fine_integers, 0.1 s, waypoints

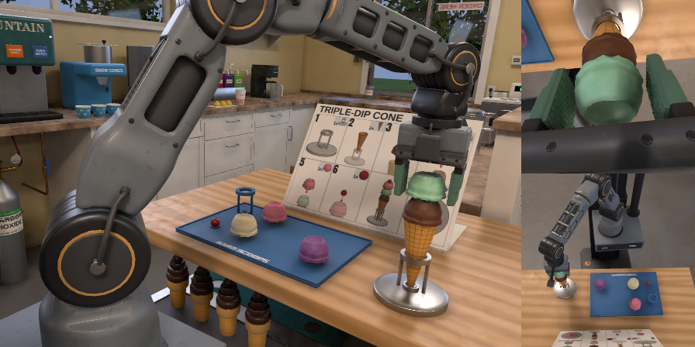R 450 -286 187, 0 0 -100, 0 -100 0, 68. Base. Camera -215 -395 374, 82 51 -26, 54 -84 4
45025,-28558,18671,31386,-33,-16,6759,0,0,0

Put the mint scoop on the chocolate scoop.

44992,-28546,18698,31415,0,0,6991,63,0,0
